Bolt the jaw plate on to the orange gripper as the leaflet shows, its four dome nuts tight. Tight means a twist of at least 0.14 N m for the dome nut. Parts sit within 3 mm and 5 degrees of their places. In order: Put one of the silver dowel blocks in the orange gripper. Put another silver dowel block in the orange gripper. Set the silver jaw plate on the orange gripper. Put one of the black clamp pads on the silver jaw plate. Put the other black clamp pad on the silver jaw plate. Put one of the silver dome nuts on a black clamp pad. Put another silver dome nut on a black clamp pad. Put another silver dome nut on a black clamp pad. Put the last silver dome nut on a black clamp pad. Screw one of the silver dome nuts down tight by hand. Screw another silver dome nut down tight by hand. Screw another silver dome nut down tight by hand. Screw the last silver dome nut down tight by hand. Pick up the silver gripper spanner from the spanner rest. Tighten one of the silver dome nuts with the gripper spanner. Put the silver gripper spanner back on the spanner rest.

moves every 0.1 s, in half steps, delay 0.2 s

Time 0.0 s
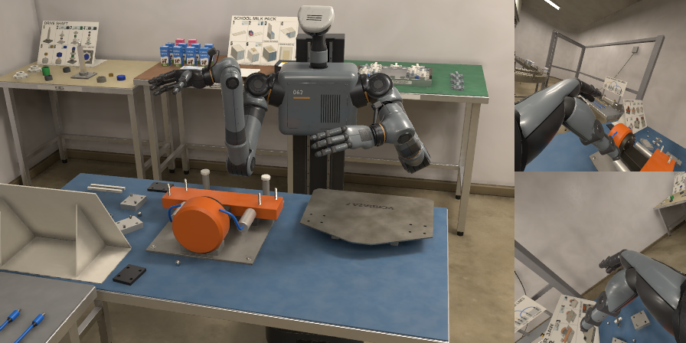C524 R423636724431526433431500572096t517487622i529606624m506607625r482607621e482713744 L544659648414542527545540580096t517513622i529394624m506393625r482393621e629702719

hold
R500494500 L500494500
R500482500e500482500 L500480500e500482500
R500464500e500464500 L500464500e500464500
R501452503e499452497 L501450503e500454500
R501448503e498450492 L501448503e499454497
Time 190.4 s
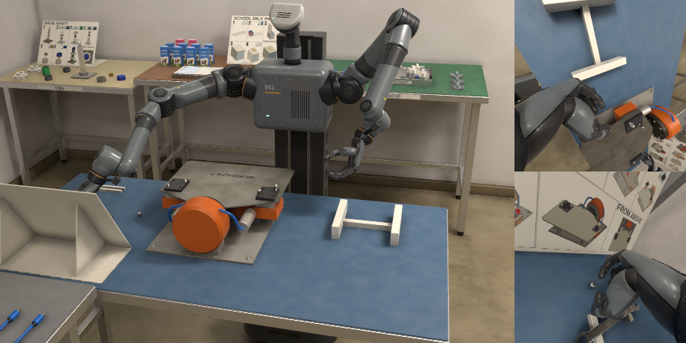C524 R355735686500600500413499451013t517526607i526567609m506544575r487540566e411668781 L556700703404514477481404521034t517478624i526428625m506428624r485428621e623601769

R501500498e508536502
Re511542497
Re513538498
hold
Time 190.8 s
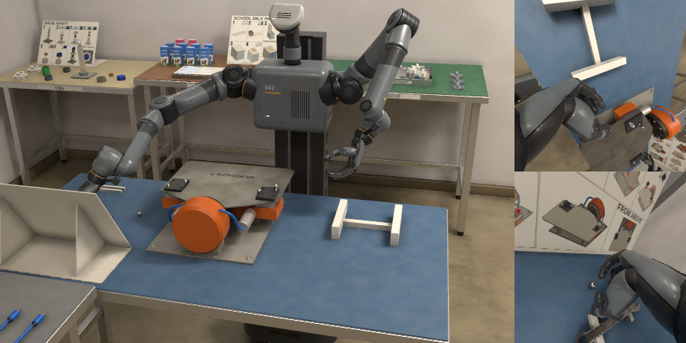C524 R354735686499600500413499451013t517526607i526567609m506544575r487540566e412676782 L556700703404514477481404521034t517478624i526428625m506428624r485428621e623602769

R502500501
hold
R500500500501500498500
hold
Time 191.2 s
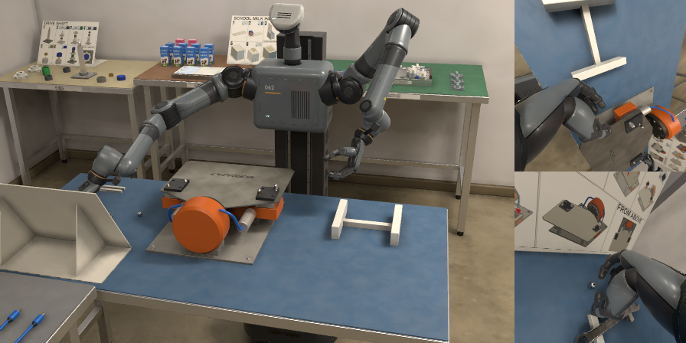C524 R354735687499600500413499451013t517526607i526567609m506544575r487540566e413681782 L556700702404514477481404521034t517478624i526428625m506428624r485428621e623601769

R501502498500500500500
R500508493
R499516490
R497522489
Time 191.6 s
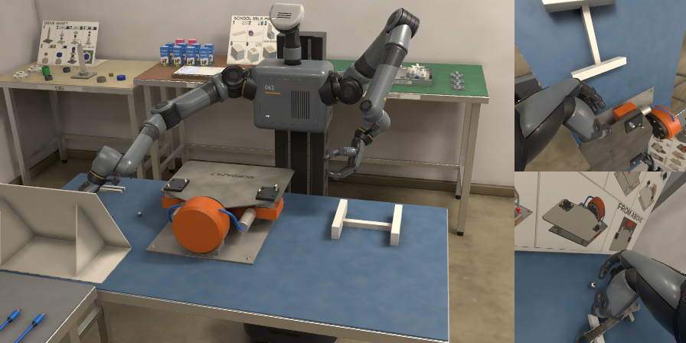C524 R354735686500600500413500451013t517526607i526567609m506544575r487540566e414680782 L556700702404514477481404521034t517478624i526428625m506428624r485428621e623602769

R497526493
R499522497
R500514500
hold
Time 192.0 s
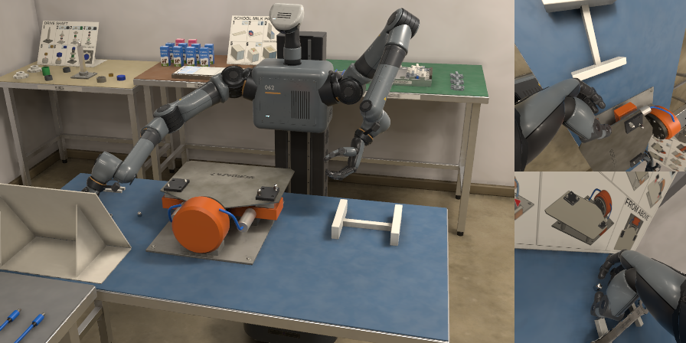C524 R354740685500600500413500451013t517526607i526567609m506544575r487540566e416682778 L556701702404514477481404521034t517478624i526428625m506428624r485428621e623602769

hold
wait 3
R500498500
R502496501
R502498501
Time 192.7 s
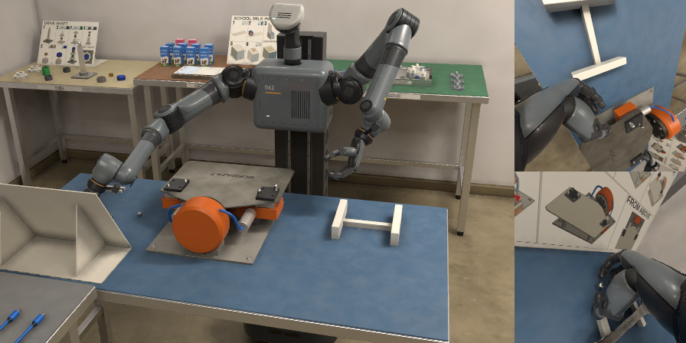C524 R354741684500600500413500451013t517526607i526567609m506544575r487540566e417683778 L556700703404514477481404521034t517478624i526428625m506428624r485428621e623602769

R500504500
hold
hold
hold
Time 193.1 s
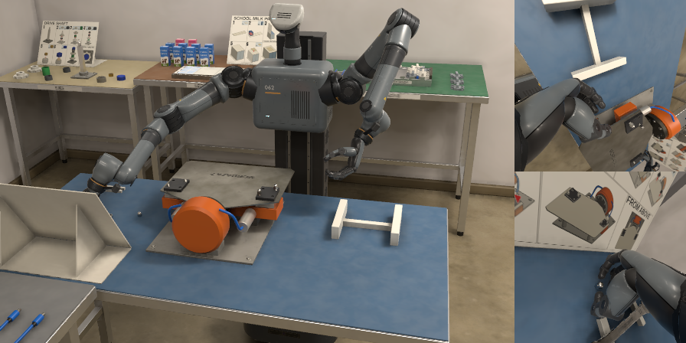C524 R354741685500600500413500452013t517526607i526567609m506544575r487540566e417683778 L556700703404514477481404521034t517478624i526428625m506428624r485428621e623602769

hold
hold
Rt500505500i499495500
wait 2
Ri499496500
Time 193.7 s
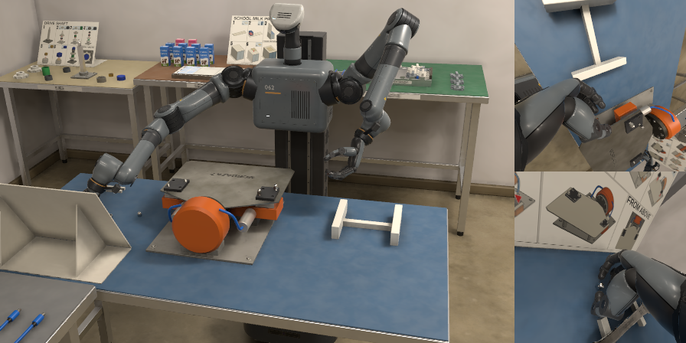C524 R354741684500600500413500451010t517528607i526565609m506544575r487540566e417683778 L556700703404514477481404521034t517478624i526428625m506428624r485428621e623602769

Ri499496500
Rt500501500i499496500
Rt500502500i499496500
Rt500503500i499496500
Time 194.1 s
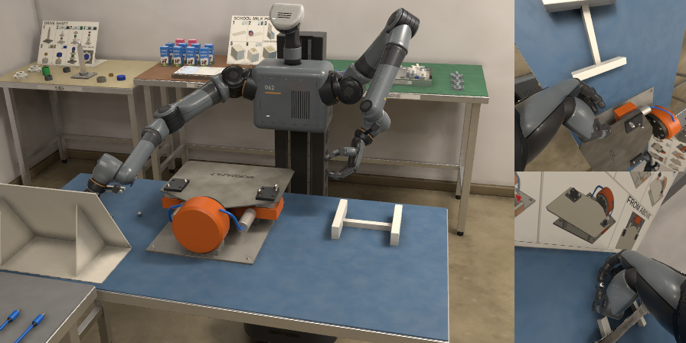C524 R354741684500600500413500451004t517531607i525559608m506544575r487540566e417683778 L556700703404514477481404521034t517478624i526428625m506428624r485428621e623602769

Rt501500500i500499500
Rt501502499i500498499m500500499r500500499
Rt501505498i500496497m500500497r500500497
hold
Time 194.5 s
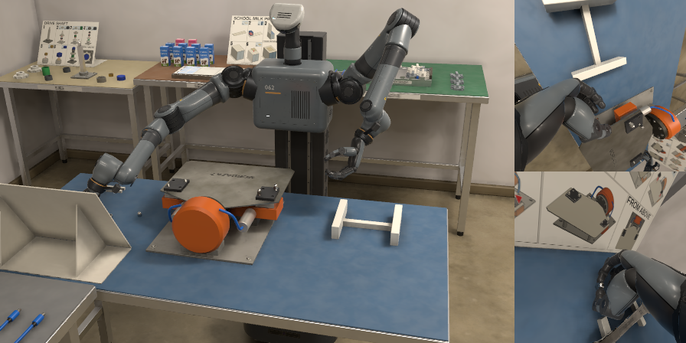C524 R354741684500600500413500451003t517531607i525557609m506544575r487540566e417683778 L556700703404514477481404521034t517478624i526428625m506428624r485428621e623602769

Rt500506498i499494497m500500497r500500497
Rm500500497r500500497
Rm500500497r500500497
Rm500500497r500500497
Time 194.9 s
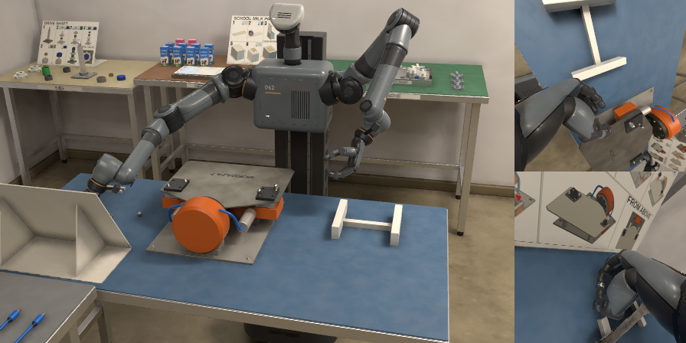C524 R354741684500600500413500451001t517533607i525557608m506544571r487540563e417683778 L556700703404514477481404521034t517478624i526428625m506428624r485428621e623602769

hold
R500498500m500500497r500501497
R500490500
R502482501499496502500m500500497
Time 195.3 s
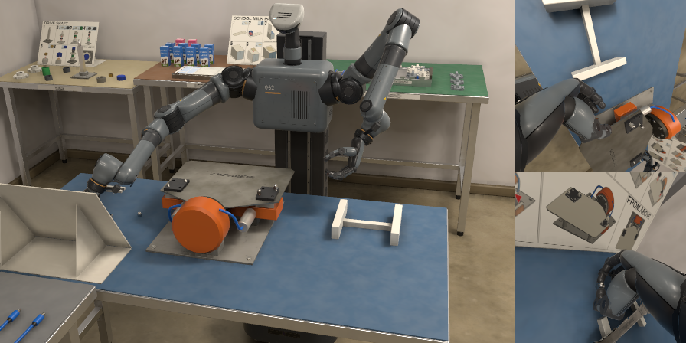C524 R354741684500600500413500451001t516533607i525557608m506544568r487540559e417683778 L556700703404514477481404521034t517478624i526428625m506428624r485428621e623602769

R508474502495488504500t502505498m500500497r500501499
R516474505494480506500
R522474506490472508500
R528476508489468510500
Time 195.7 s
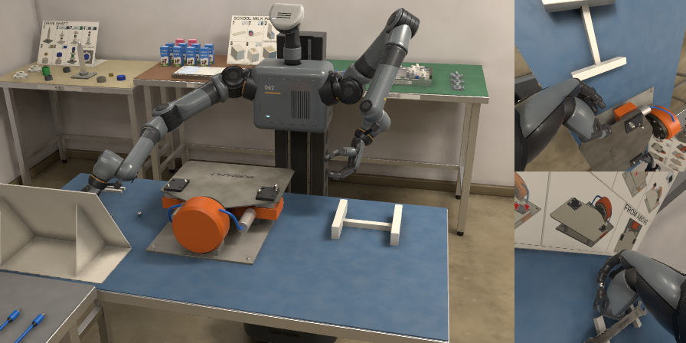C524 R355737685498600498416497447001t517533607i525557609m506544564r487542557e415682781 L556701702404514477481404521034t517478624i526428625m506428624r485428621e623602769

R530476509491466511500
R533474508492464509500
R533476508495464509500
R533476508495466509500
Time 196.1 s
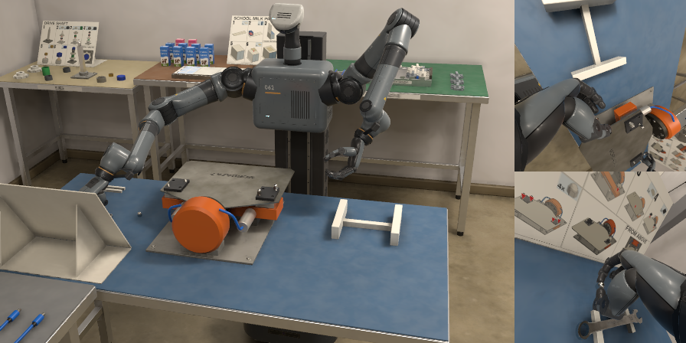C524 R361731686490599490431486429001t517533607i525557609m506544563r487542557e409680794 L556700703404514477481404521034t517478624i526428625m506428624r485428621e623602769

R533476508495464509500
R533476508497464510500
R533476508498464511500
R533474508499464509500
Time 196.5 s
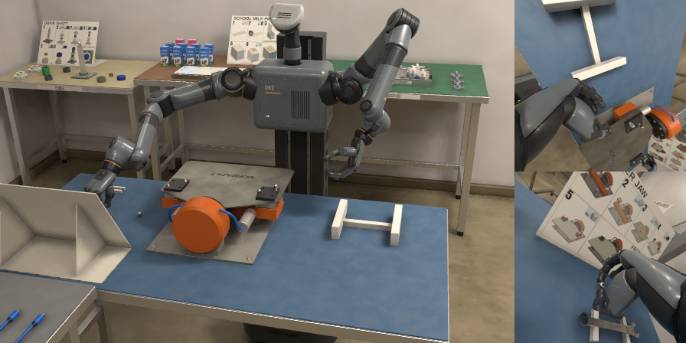C524 R368726687486598483454478414001t517533607i525557609m506544563r487542557e406676803 L556700703404514477481404521034t517478624i526428625m506428624r485428621e623602769

R533474508500464507500
R532474510502464508500
R531474507505464508500
R532472505506464506500
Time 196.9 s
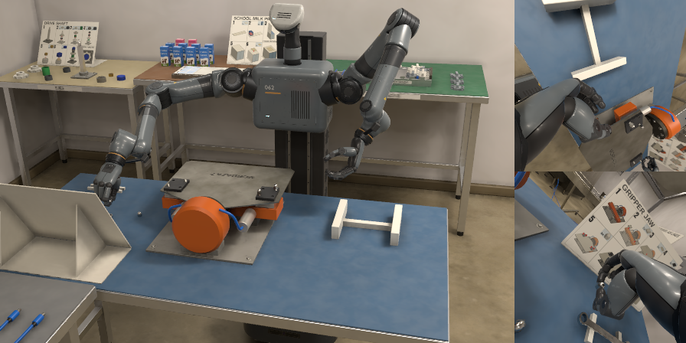C524 R375720689483596479480475405001t517533607i525557609m506544563r487542557e404670809 L556700703404514477481404521034t517478624i526428625m506428624r485428621e623602769

R534472506506462506500
R533472508506462506500
R533472508507464504500
R531472507507464504500
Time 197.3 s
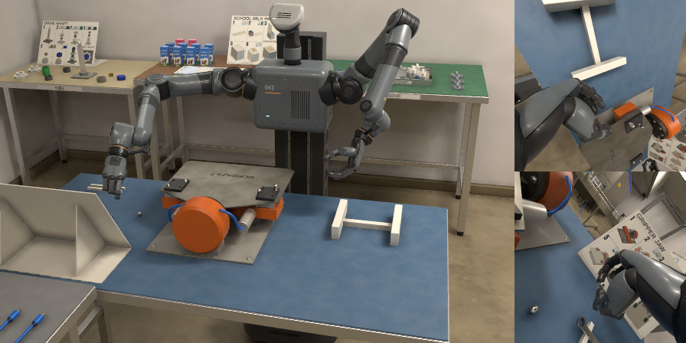C524 R382715690483596478507479403001t517533607i525557609m506544563r487542557e404662811 L556700702404514477481404521034t517478624i526428625m506428624r485428621e623602769

R532472505508462507500e501484494
R534474506508462507500e501488491 Le494496499
R535478507507464504500e501494491
R535482507507464504500
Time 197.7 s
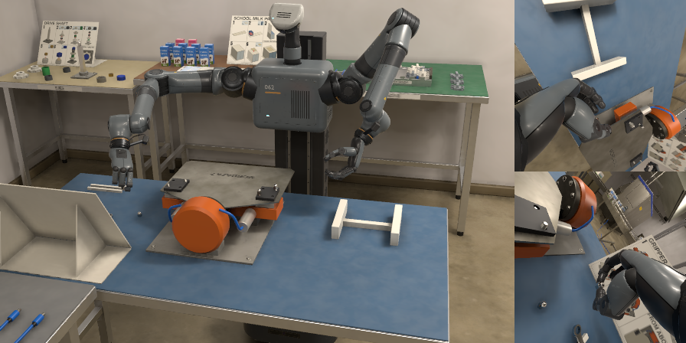C524 R389709691484596478534484407001t517533607i525557609m506544563r487542557e404658811 L556700703404514477481404521034t517478624i526428625m506428624r485428621e623601769

R535482507507462504500
R538484507507462504500
R538488507508464502500
R538490507510464503500
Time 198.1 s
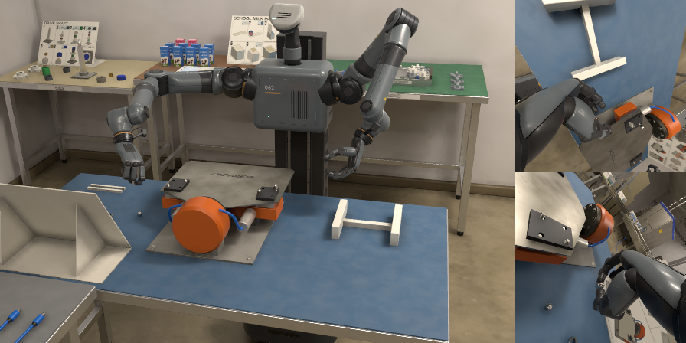C524 R397705693486596478559490420001t517533607i525557609m506544563r487542557e404657809 L556700703404514477481404521034t517478624i526428625m506428624r485428621e622601769

R538494507511464502500
R541496506511464502500
R538498507512464500500
R540498508512464500500
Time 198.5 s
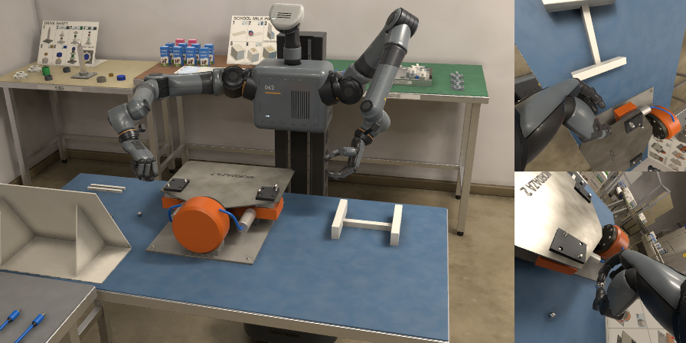C524 R405703694489597481578497438001t517533607i525557609m506544563r487542557e404659804 L556700703404514477481404521034t517478624i526428625m506428624r485428621e622601769

R540500508513466498500
R538500507513466498500
R539498505513464498500
R539500505514464497500
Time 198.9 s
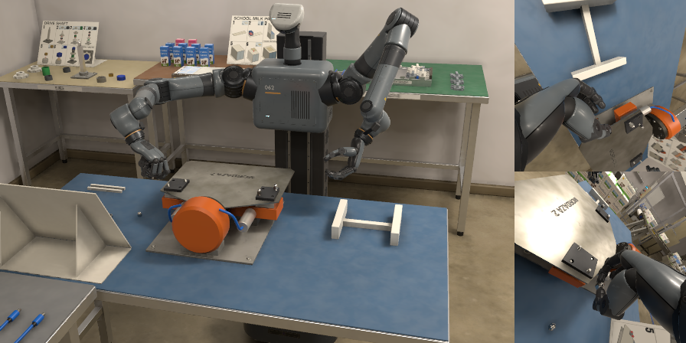C524 R414703696493599486592501460001t517533607i525557609m506544563r487542557e405661797 L556700703404514477481404521034t517478624i526428625m506428624r485428621e622601769

R536500506514466497500e514502457
R532502505514468497500
R526502504512472496500
R517508503509480496500
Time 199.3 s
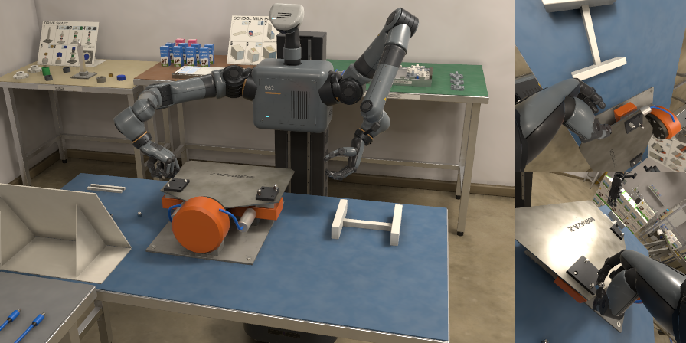C524 R422703697497600494599502486001t517533607i525557609m506544563r487542557e408663788 L556701702404514477481404521034t517478624i526428625m506428624r485428621e622601769

R508514502505490499500
R504514500
hold
hold
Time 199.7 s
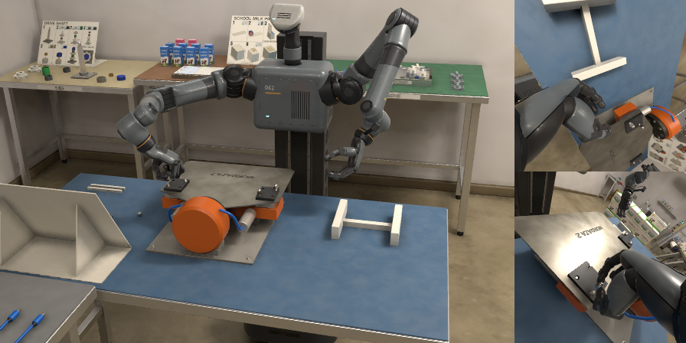C524 R425706698500600500600500499001t517533607i525557609m506544563r487542557e410665782 L556700702404514477481404521034t517478624i526428625m506428624r485428621e622601769

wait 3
R497506501
R497510498t501505499m500501500r500501499
R497512498
R498510499
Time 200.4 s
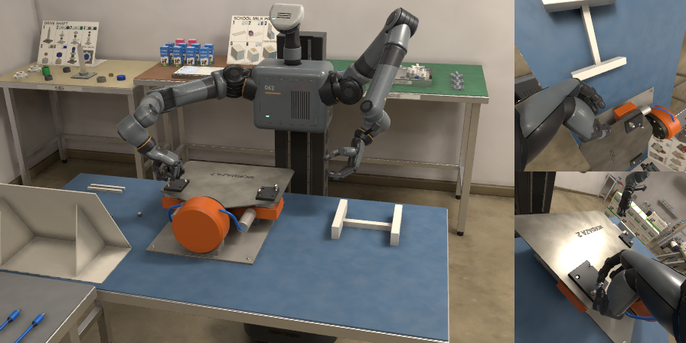C524 R425707698500600500600500498001t517533607i525557609m506544563r487542557e410665782 L556700703404514477481404521034t517478624i526428625m506428624r485428621e622601769

R499508497
R499506497
R503504499
R503502502
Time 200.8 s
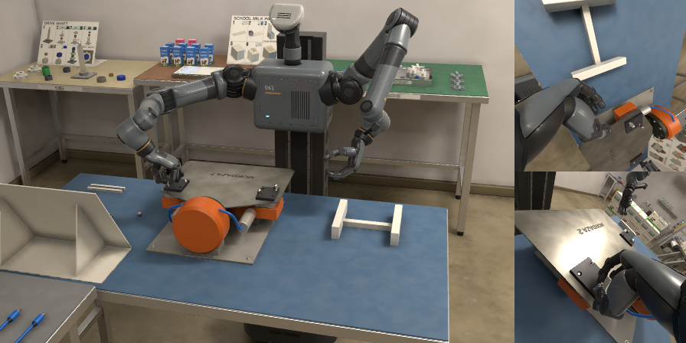C524 R425709697500600500600500498002t517533607i525557609m506545563r486543556e411666781 L556700703404514477481404521034t517478624i526428625m506428624r485428621e622601769

R502500504
R500502504
R498502503
R496502502
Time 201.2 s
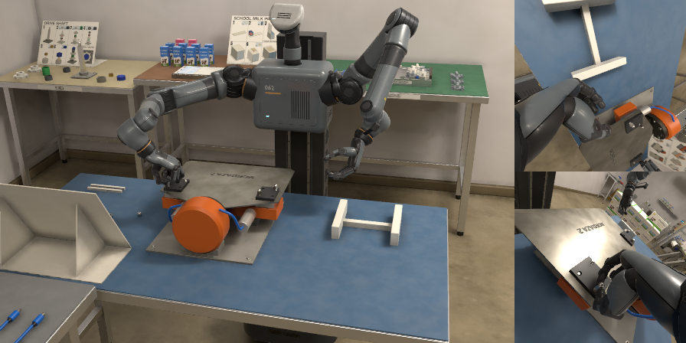C524 R425709698500600500600500498002t517533607i525557609m506545563r486543556e411666781 L556700702404514477481404521034t517478624i526428625m506428624r485428621e622601769

R496504500
R497504498
R501506498
R503506499
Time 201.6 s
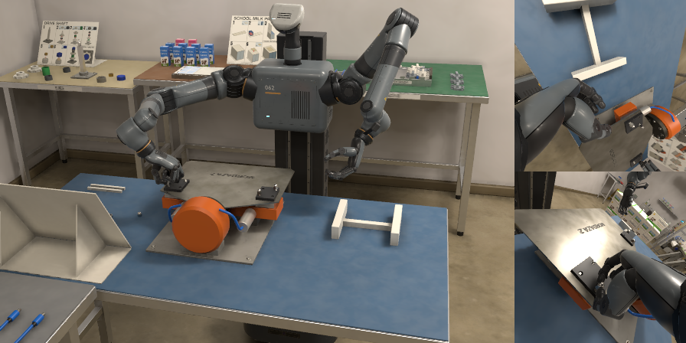C524 R424710698500600500600500498002t517532607i525556608m506545563r486543556e411666781 L556700703404514477481404521034t517478624i526428625m506428624r485428621e622601769

R503506499
hold
hold
R501506498500538500500
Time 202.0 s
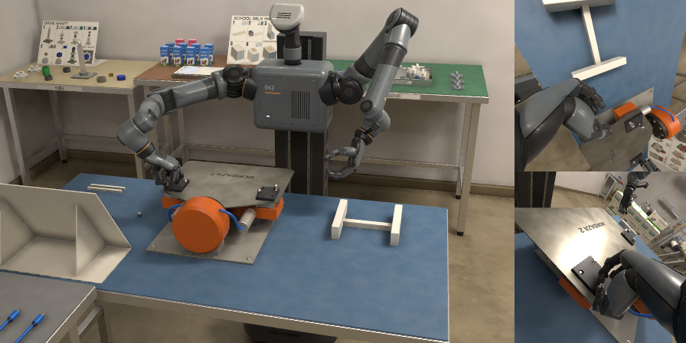C524 R424710698500600500600500498002t517532608i525556608m506545563r486543556e411667781 L556700703404514477481404521034t517478624i526428625m506428624r485428621e622601769

R499506497499578502500e470488573
R497502501499594502500
R497502501499596502500
R497502501499596502500e480456579
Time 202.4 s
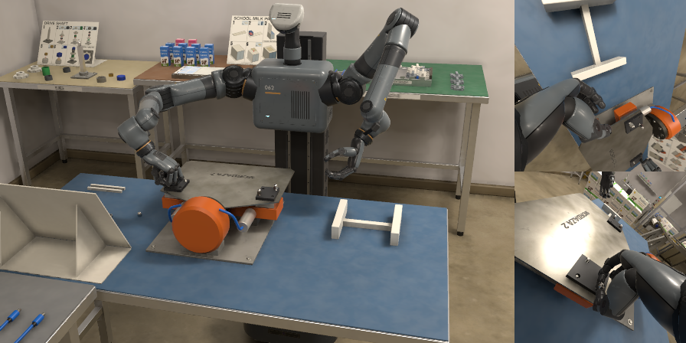C524 R424711697499600500593501463002t516532608i525555607m506545563r486543556e408666788 L556700702404514477481404521034t517478624i526428625m506428624r485428621e622601769

R499502502497594501500
R498502503497592501500
R498502503497590501500
R501502503497588501500
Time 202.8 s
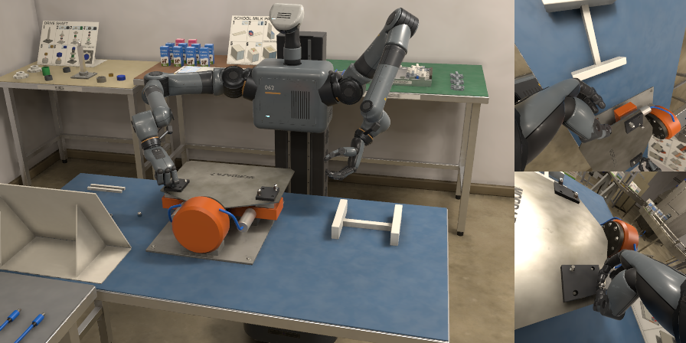C524 R423711697499600501548501412002t516532608i525555607m506545563r486543556e404658804 L556700703404514477481404521034t517478624i526428625m506428624r485428621e622601769

R503502502496590502500
R503502502498592503500
R503500502499594502500
R503500502498594503500
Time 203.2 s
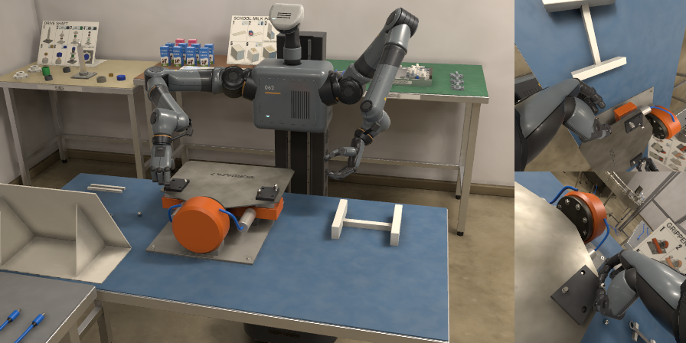C524 R423711698500600501485500401001t516532608i525555607m506545563r486543556e404655810 L556700703404514477481404521034t517478624i526428625m506428624r485428621e622601769

R504500500498594503500
R504494500498568503500
R505488499499530502500
R504488498t504506497i500496498
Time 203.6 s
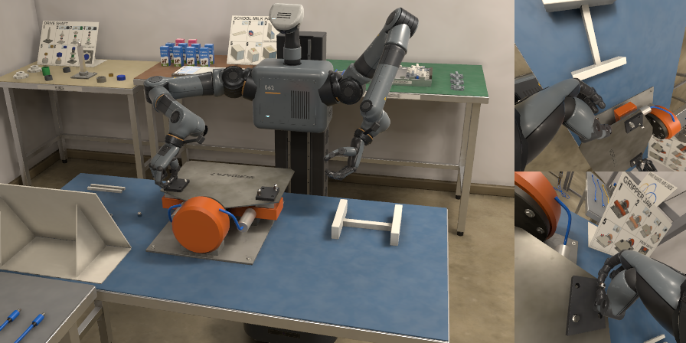C524 R422711699501600500427500432001t515532608i525555607m506545563r486543556e404662802 L556700703404514477481404521034t517478624i526428625m506428624r485428621e622601769

hold
R504490498499500502500
hold
hold
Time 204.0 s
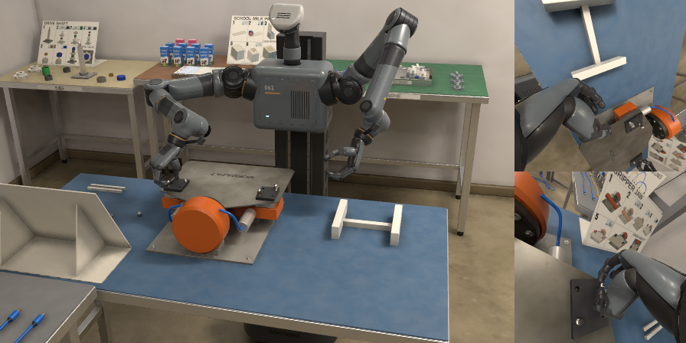C524 R423710699500600500423500437001t516532608i525556609m506545563r486543556e405664799 L556700703404514477481404521034t517478624i526428625m506428624r485428621e622601769

Rt502504498i500497498
Rt500501500i500499500
R502490497t500499500i500501500
Rt500498500i500501500
Rt500498499i500502499
Rt500498500i500503500
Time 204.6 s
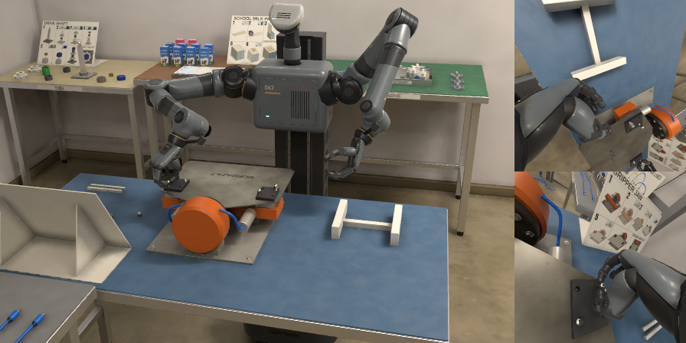C524 R423710699500600500423500437003t516532608i525557610m506545563r486543556e405664799 L556700703404514477481404521034t517478624i526428625m506428624r485428621e622601769

Rt501494501i501508500m500499503r500499503
R500500500t501495500i501508500m500500506r500499505
Rm500500506r500499505
Rm500500506r500499505
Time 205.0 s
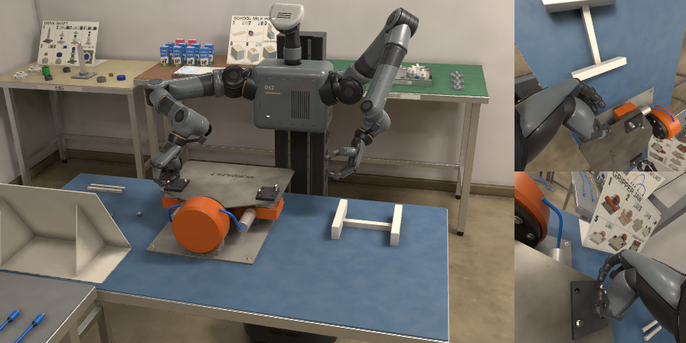C524 R423709699500600500423500437008t516528608i525561609m506545564r486543557e405664799 L556700703404514477481404521034t517478624i526428625m506428624r485428621e622601769

R500494500m500500505r500499505
R497480501497496501500m500499504r500499505
R495468501493488503500
R489472503490478505500m500500502e492466537
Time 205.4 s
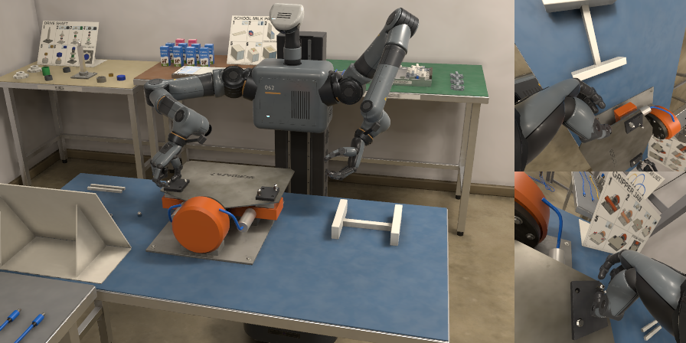C524 R423709699500600500423500437014t517525607i526567609m506544572r487541564e405663799 L556700703404514477481404521034t517478624i526428625m506428624r485428621e622601769

R482484503487472506500m500500501e494464548
R478498505486468508500e496472556
R476508504487468511500e498478553 Le501500498
R476512504488468512500
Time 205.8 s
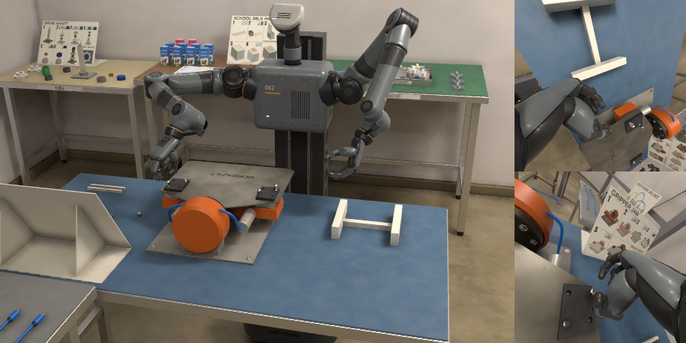C524 R421703699496600493433492427014t517525607i526567609m506544575r487540567e404658806 L556700702404514477481404521034t517478624i526428625m506428624r485428621e622601769

R477516503489468510500
R476524504492466509500
R474526505495466511500
R472532504498466511500
